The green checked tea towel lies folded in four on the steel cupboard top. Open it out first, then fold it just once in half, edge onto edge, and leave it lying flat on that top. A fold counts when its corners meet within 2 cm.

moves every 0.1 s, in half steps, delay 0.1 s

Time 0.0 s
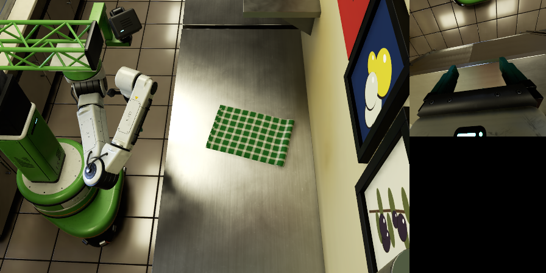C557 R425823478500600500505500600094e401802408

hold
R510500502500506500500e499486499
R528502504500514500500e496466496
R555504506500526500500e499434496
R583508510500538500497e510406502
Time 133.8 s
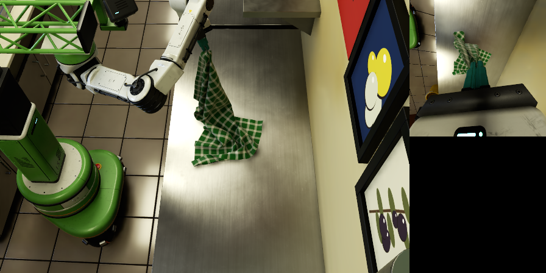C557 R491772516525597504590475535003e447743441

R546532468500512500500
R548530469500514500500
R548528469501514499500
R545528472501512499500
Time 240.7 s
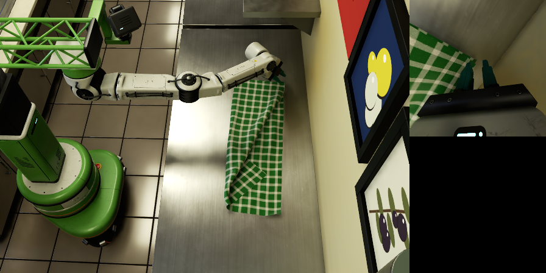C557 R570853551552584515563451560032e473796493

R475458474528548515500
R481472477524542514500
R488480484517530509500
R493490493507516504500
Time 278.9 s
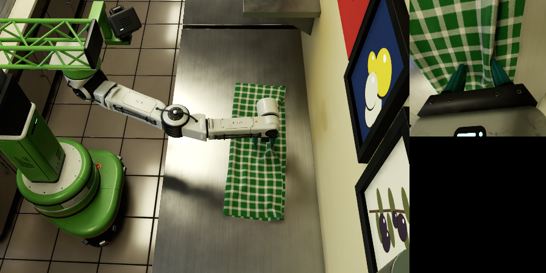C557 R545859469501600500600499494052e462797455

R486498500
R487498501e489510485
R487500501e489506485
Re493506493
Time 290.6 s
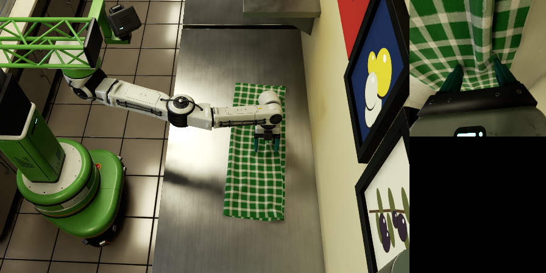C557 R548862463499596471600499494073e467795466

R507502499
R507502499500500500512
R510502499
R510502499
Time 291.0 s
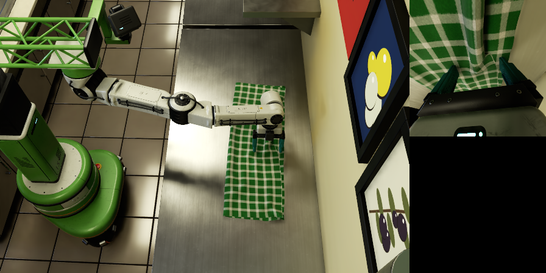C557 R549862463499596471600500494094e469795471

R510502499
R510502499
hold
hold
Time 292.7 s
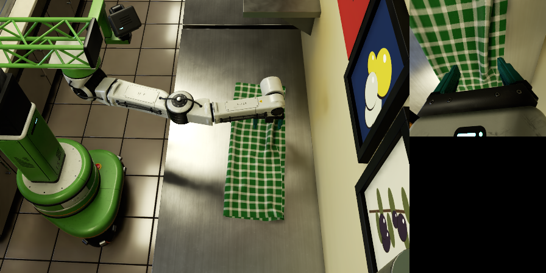C557 R549847482501600500600499494086e467791466

R496508484493500501495
R494518467484500501485
R489528444474500502500
R487536430469500502482
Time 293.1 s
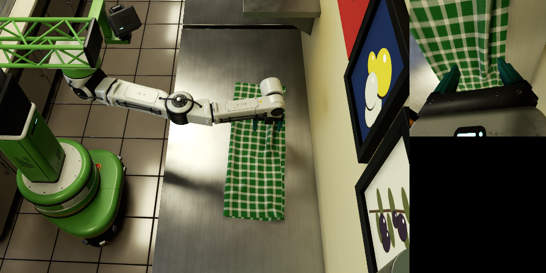C557 R548850478501600493600499494081e467791465

R488538437472500502500
R492538453480500502500
R497534476489500502500
R497530491
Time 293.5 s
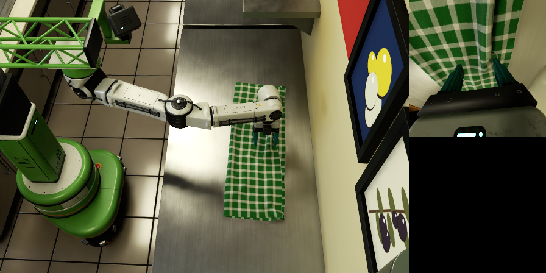C557 R546858466499597475600499494067e466793464

R499522501
R500516500500500500507
hold
hold
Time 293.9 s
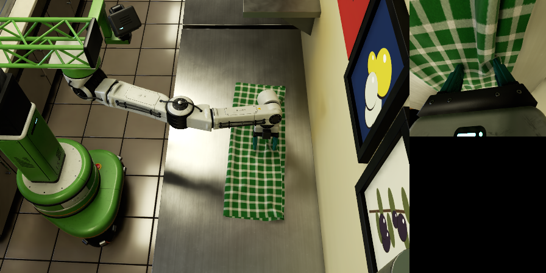C557 R546862466499597474600500494067e467795465

hold
R500504500500500500506
R501504499
R504504499500500500507
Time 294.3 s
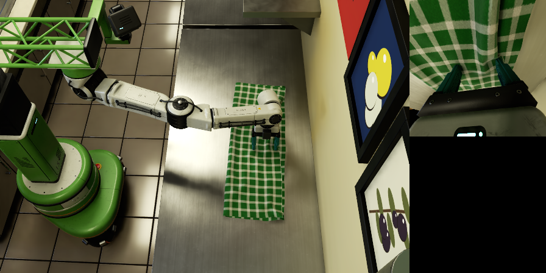C557 R546862465499597474600500494080e467795465

R507504499
R507504502500500500507
R508504500
R507504499
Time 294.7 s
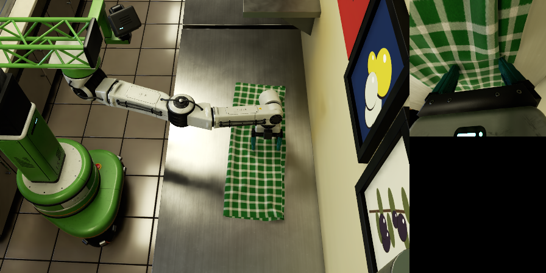C557 R548862465499597474600500494093e468795468

R507504499
R508504500
hold
hold
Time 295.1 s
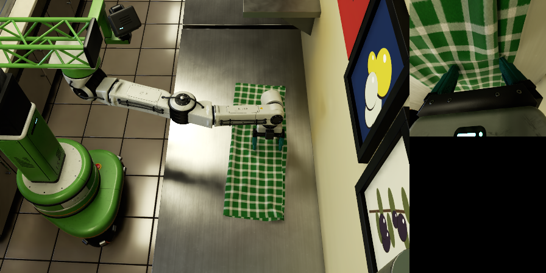C557 R549862465499597474600500494093e469796471

hold
R500492500
R500478503501500499497
R499460517507500499500
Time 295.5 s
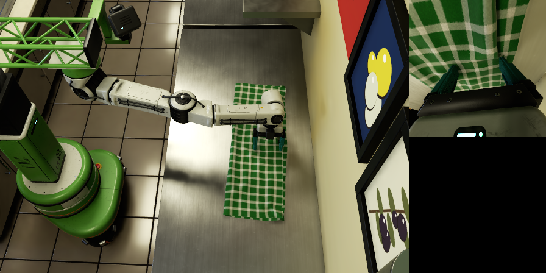C557 R549860465499597475600500494094e469795470

R497448538514500498493
R495448565524500497500
R494454582531500498491
R496468575530500500500
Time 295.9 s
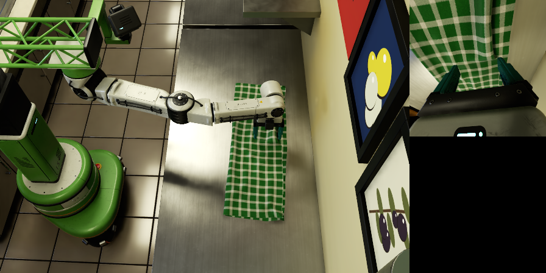C557 R549850478501600490600499494085e467790467

R497480552521500499500
R496490525
hold
hold
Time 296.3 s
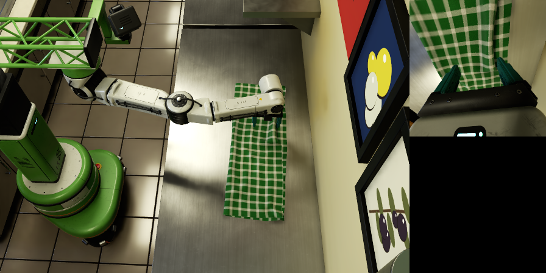C557 R548847485501600499600499494085e467790466

hold
R490502495503518500500
R476508489503538500503
R460514477500562500500
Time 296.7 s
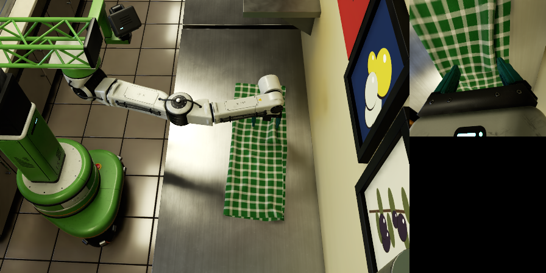C557 R546848484501600500598499481085e466791462

R449516474500580500500
R443518471500590500500e463524431
R443518471501592501500
R444518473501592501500
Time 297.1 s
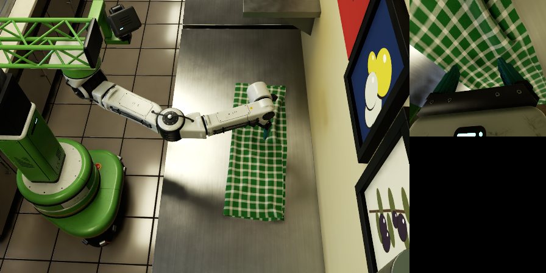C557 R535852478501600500569499427088e458796447

R443516471501590501504
R444520473501588501500
R447520473500584500500
R462524480500562500500
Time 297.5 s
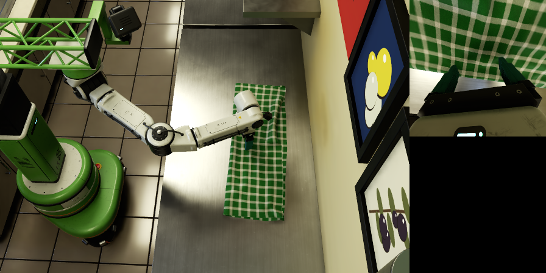C557 R523856472501600500511499401092e448799436

R476528489501538501500
R490530495500518503500
R496528498
R491520503
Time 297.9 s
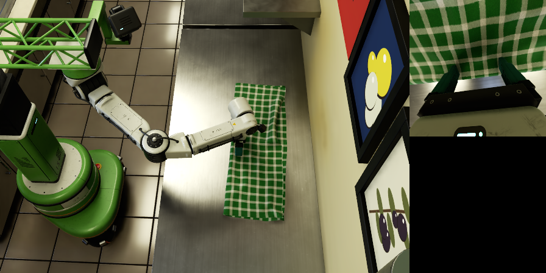C557 R520862470500600500494500400092e446803434

R482510501
R470504500
R463504502
R459504503
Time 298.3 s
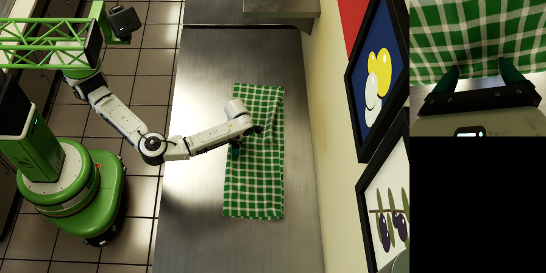C557 R515863471500600500494500400092e443804431

R458504501e472512479
R458504501
R459504503
R466504502
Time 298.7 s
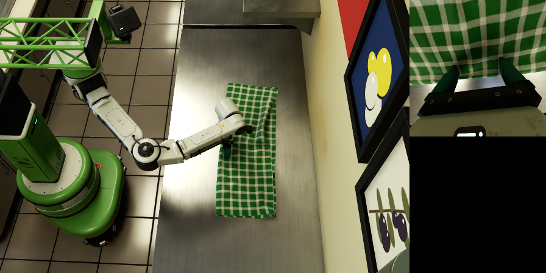C557 R507863471500600500494500400092e437805426

R474504502
hold
R494504500
R497504500
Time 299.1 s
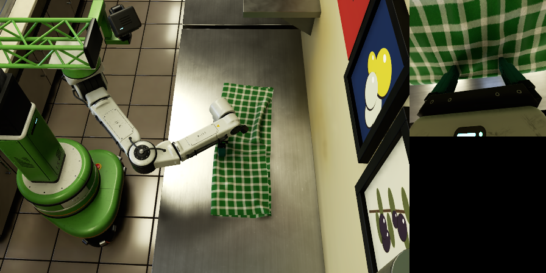C557 R503863471500600500494500400092e435805425

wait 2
R499494499
R500482500
R511466503500496500500
R527454508500492500500
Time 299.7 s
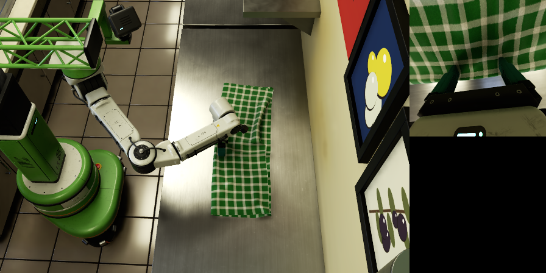C557 R504860471500600500494500400092e436803425

R553454510500484500500
R576460514500476500496
R591464519500472500500
R596466520499472499493
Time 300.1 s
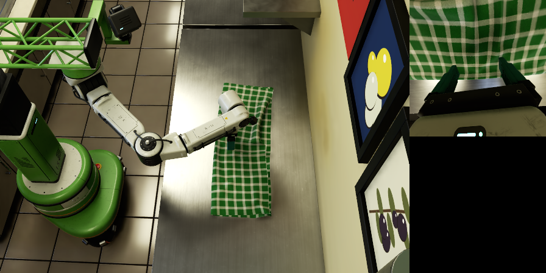C557 R516851474499600500507500400092e447797434

R596468520499472499500
R588470519500472497500
R570476514500478497500
R546484509499486499500
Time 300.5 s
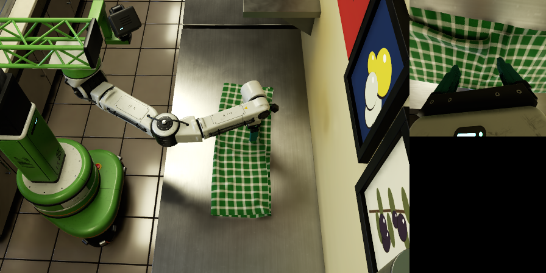C557 R535845478500600500527500404085e459791450

R525492504499492499500
hold
hold
hold
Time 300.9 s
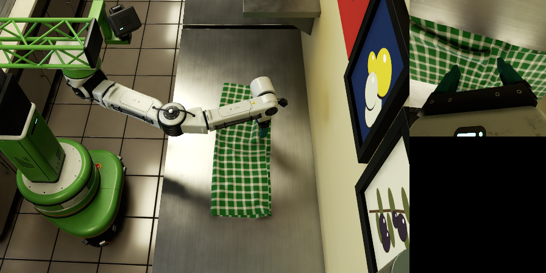C557 R540844479500600500532500405085e461790453

R497506500500480500495
R493514501500458500485
R490522501500432500500
R489526502500414500475
